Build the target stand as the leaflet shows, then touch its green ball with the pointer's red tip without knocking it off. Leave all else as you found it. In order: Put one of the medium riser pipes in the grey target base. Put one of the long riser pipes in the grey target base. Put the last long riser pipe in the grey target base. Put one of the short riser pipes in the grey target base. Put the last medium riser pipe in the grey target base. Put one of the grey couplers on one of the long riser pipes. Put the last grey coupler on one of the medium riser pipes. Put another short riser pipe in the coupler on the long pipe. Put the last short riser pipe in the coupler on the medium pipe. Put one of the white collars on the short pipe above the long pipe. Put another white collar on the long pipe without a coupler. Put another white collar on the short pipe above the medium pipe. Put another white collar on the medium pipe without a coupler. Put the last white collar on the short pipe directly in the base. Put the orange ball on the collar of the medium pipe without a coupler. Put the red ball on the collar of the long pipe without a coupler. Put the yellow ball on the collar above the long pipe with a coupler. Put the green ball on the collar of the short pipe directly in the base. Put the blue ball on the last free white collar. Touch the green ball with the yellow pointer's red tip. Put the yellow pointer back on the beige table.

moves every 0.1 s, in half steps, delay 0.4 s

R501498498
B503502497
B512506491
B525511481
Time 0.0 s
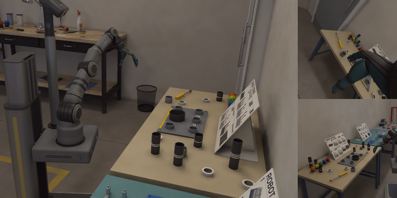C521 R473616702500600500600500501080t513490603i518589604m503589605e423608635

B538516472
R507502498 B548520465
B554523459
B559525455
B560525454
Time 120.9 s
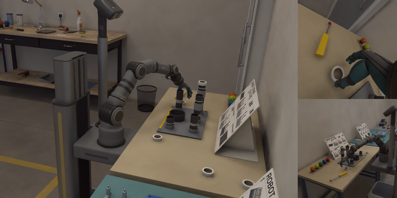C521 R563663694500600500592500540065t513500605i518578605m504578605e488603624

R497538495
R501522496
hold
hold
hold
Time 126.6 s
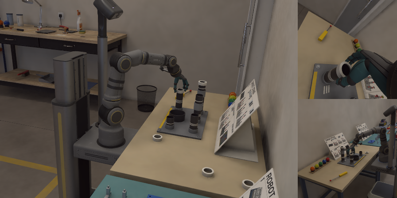C521 R553640661500600500583500555060t512503605i518575605m503575605e470587597

R529448386512540493500
R533464374512540493500
R536476371510538493500
R536486371510536495500
R536492371510536495500
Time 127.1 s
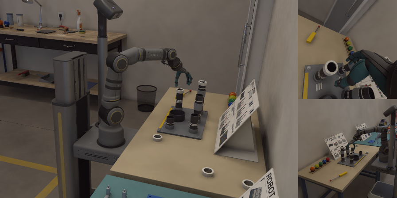C521 R556625649504600506593494537063t513501605i518577605m503577605e464585591

R534498370510534495500
R534500368510534495500
R536504369510534495500
R536506369510534495500
R536512371508532494500
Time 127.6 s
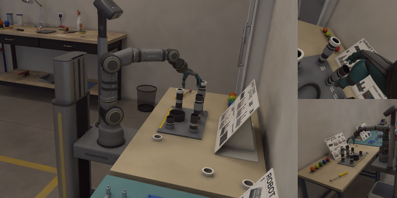C521 R563621623511599512599487511063t513501605i518577605m503577605e459585587

R534514370508532494500
R535516373508532494500
R535516373510532493500
R535518373509532492500
R534520370508532494500
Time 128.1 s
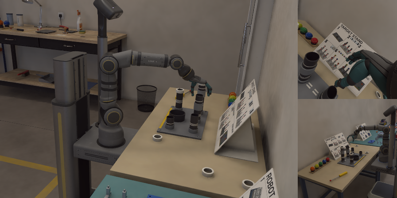C521 R573623591520597517597483481063t513501605i518577605m503577605e460585586

R533522372508532494500
R535526373510532495500
R535528373510532495500
R534530375508532494500e581522494
R534532375509532492500
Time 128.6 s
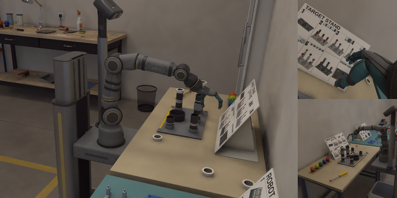C521 R581626562529594518588481456063t513501605i518577605m503577605e470586587

R534534377509532492500
R532538376510534493500
R533542378510534495500
R533546380509534492500
R532550382509534492500
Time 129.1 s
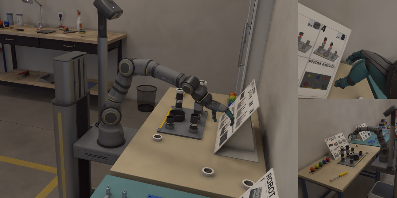C521 R589633534537591517574482435063t513501605i518577605m503577605e488592584

R532554384509536492500
R531560388510536493500
R530570398510538493500
R526576412510536493500
R520574439509532492500
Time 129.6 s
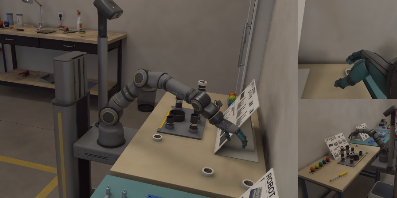C521 R597643506545588513553485416063t513501605i518577605m503577605e505605573

R511562464506524493500
R506538485504514495500
hold
R501502498500502500500
hold
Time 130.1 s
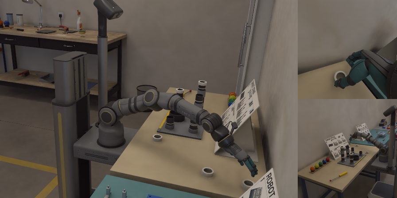C521 R602657486551586508530490405063t513501605i518577605m503577605e513622563

hold
R506512502
R510526503
R508538502
R504538501
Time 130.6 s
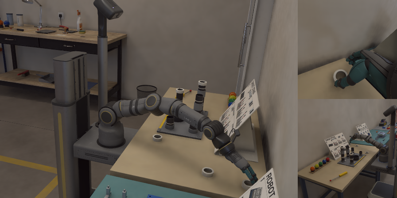C521 R603662484553585506524492403064t513501605i518577605m503577605e514625562

R500534500
R500526500
hold
hold
hold
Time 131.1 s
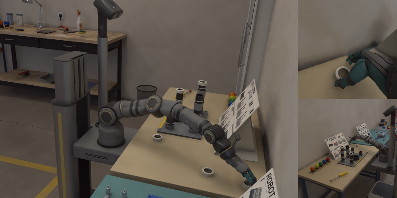C521 R604669485553585505524491403064t513501605i518577605m503577605e516628562

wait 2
R500502500t500506500i499493500m500494500
Rt500511500i499487500m500489500
Rt500512500i500487500m500488500
Rt499512500i500488500m500488500
Rt499502500i500494500m500488500
R500498500t500499500i500499500m500496500
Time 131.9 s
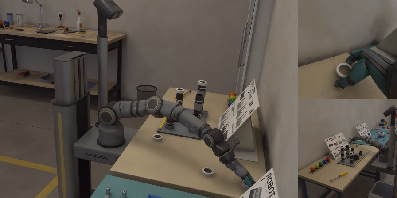C521 R604671485553585505524491403059t513503605i518574605m503575605e516629562

R499480502t500507499i500497499m500500499
R496456505500496500500t501516498i500494499m500500498
R488428521500490500500t501520497i500491498m500498498
R477414543500484500500t501517498m500495499
R467414570500480500500t501517498i499488498m500493499e463402554
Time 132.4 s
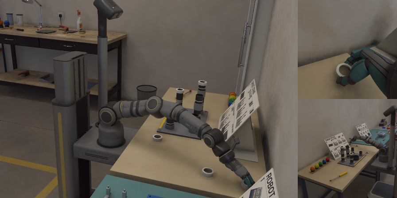C521 R604671485553585505524491403043t513507605i518564605m503563606e516628562

R458420586500478500500e451398563
R454432599499476502500
R453440605499476502500t502518497
R454446607499478502500
R455450610501478502500
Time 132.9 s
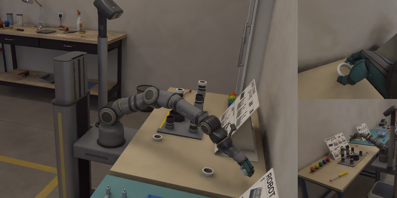C521 R600655494553584510533491406041t513511604i518564605m503565605e509611571

R457452610501478502500
R459456613501478502500
R461458614499478502500
R463460614499480502500
R466462617499478502500
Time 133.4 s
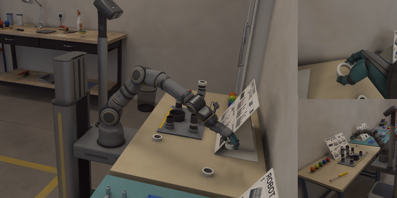C521 R590643515550585518547490413041t513511604i518564605m503565605e495596581

R468462618501478502500
R472464619501478502500
R474464619501478502500
R477466620499478502500t500518497m501494499
R481466622499476502500
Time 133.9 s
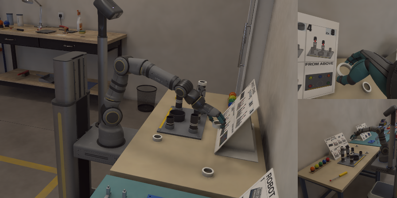C521 R581634542546585525562490422041t514511604i518564605m503565605e474587587

R485470623499476502500
R489470624499474502500
R491474624499474502500
R495474624499474502500t500516498i500490499
R501476625500472500500t501517497i499489498
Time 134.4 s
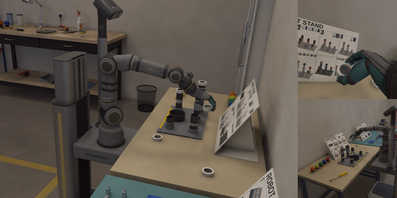C521 R575625573539586533576490435041t513511604i518564605m503565605e457586583

R505480624502472501500
R510486622501470502500i499489498
R511494612499468502500t501518497
R510510580500472500500
R507524548500478500500
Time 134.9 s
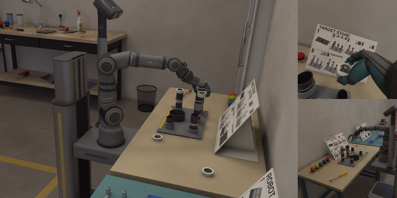C521 R573620599532587538586490450041t513511604i518564605m503565605e456586584

R505522518
Rt501512499i500492499m501495499
hold
hold
R501512502499500502500m500496499
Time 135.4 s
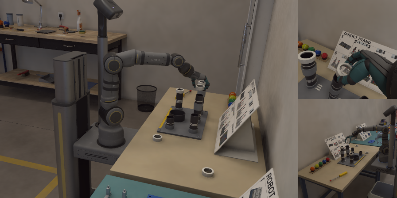C521 R574620621522587544595491470041t513511604i518564605m503565605e462585587

R503526505499500504500
R503534505
R502532501499500502500
R502528501
R501526498
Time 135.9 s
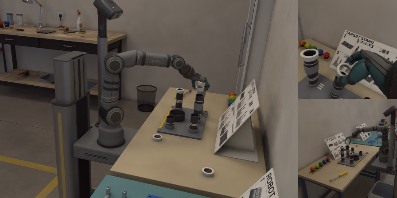C521 R575623622520587544596492472041t513510605i518564605m504565605e463585588

R501524498
R501524498
R500516500
hold
Rt501514498
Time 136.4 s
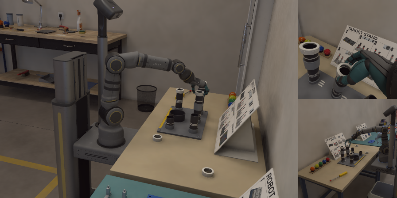C521 R575630623519588544596493472041t513510605i518564605m503565605e464585589

Rt501516498i499491498m500495499
Rt501518497i499490498
Rt501514498i499492498
R502502499t500504500i500497500m500498500
R502500499t500499500i500501500m500501500
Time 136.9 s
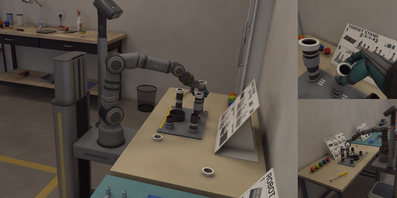C521 R575632623519588544596493472041t513510605i518564605m503565605e464585589

Rt500498500
Rt500498500i500502500m500502500
Rt500498500i500502500m500503500
Rt500495500i500507500m500506500
R501498498t499491500i500511500m500511500
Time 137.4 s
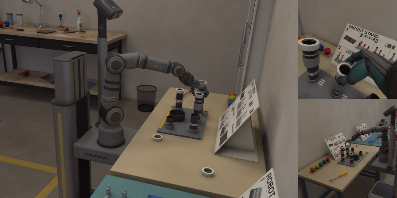C521 R575632623519588544596493472044t514509604i518566605m503566605e465585589

R501494498t499494500
R499476496498500501500i499506500
R498458487495502503500
R498450456493506504500
R496456422490510507500
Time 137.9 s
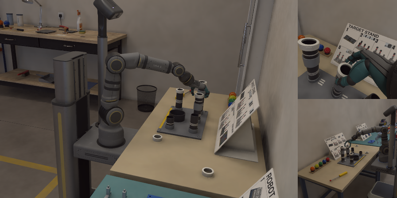C521 R575632623519588544596493472061t513501605i518576605m503576605e465585589

R496474393489512509500
R493488379487512509500
R493502373487510509500
R493510373487510509500
R493516373490510507500
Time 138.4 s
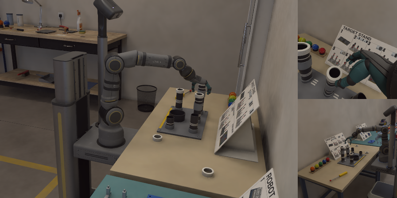C521 R574623611518591537595495468064t513501604i518578605m503578605e463585587

R495522376490510507500
R495526376490510507500
R494528377490510507500
R492530377490510507500
R492532377490510507500
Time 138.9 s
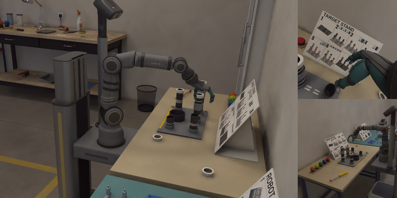C521 R573625585515595529592497461064t513501604i518578605m503578605e462585586

R494536377490510507500
R495538380490510507500e555510505
R495540380490508507500
R494542384488508507500
R493548381488510507500
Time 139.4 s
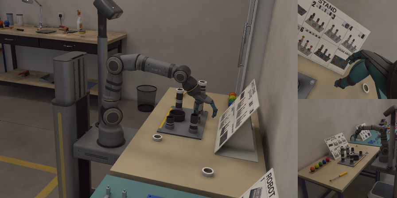C521 R571632557511597520589499455064t513501604i518578605m503578605e468586586

R494552384488510505500
R493558388490510505500
R494562392490510507500
R496568401488510507500
R496572413488510507500
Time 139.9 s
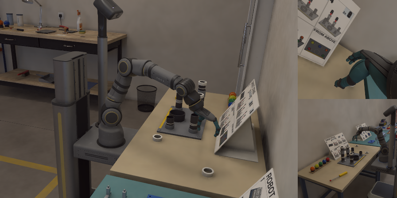C521 R570643527506599510585500448064t513501604i518578605m503578605e485590585

R497568439490508505500
R498558464493506504500
R500536485
hold
hold
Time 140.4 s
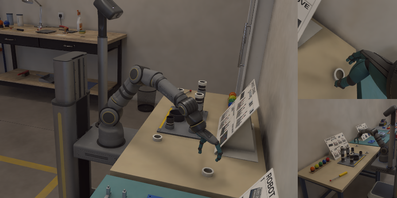C521 R569657507501600503582500442064t513501604i518578605m503578605e495596579

hold
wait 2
R502518499
R505536497
R505544497
R502536499
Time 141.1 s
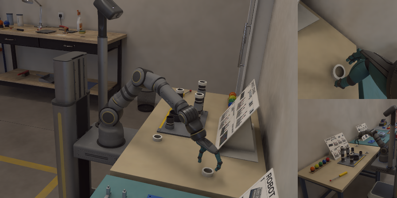C521 R568663504500600500581500441064t513501604i518578605m503578605e498599577

R500524500
hold
R501502498
hold
hold
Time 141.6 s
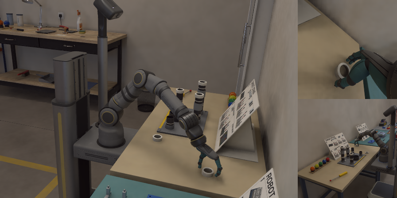C521 R569671504500600500581500441064t513501604i518578605m503578605e500601575

R500500500t500503500i500498500m500497500
R500502500t500509500i500492500m500492500
Rt500512500i500489500m500488500
Rt500512500i500489500m500488500
Rt500511500i500489500m500488500
R500496500t500499500i500491500m500494500
R500478500t500505499i500498499m500500499
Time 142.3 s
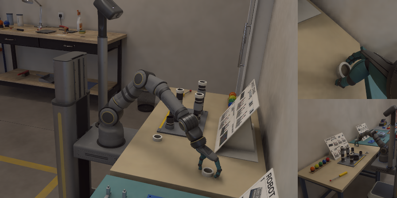C521 R569672503500600500581500441051t513508605i517571606m503571605e500601575

R498454499t500513498i500496499m501499499e496494513
R490424493500502500500t501521497i500495499m501499499
R481406488500506500500t501517498i500492499m500496499
R463394477500508500500t501517497i500488498m500492498
R450394471500508500500
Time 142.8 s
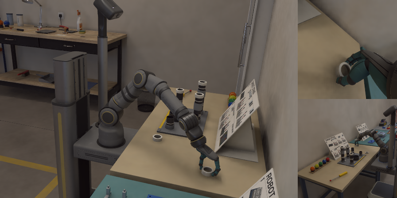C521 R569668503500600500581500441043t513510604i518566605m503566605e500600576

R435400460500508500500
R427408456500508500500
R418418451502510501500
R415426450502510501500
R411438447500512500500
